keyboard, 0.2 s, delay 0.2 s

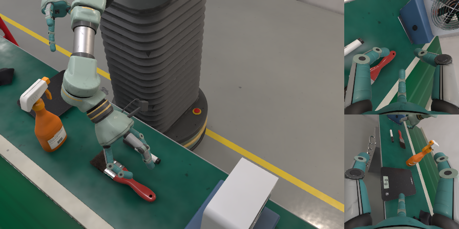R -351 585 864, 35 42 -84, -89 -12 -44, 142, tips 0 -82 147, 71 41 147, -71 41 147. L -78 657 415, 56 71 -43, 56 -70 -43, 62, tips 0 39 147, 34 -19 146, -35 -19 146. Camera 774, 0 75 66, 100 0 0

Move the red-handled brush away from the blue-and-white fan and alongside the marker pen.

L> d1 r2 z4
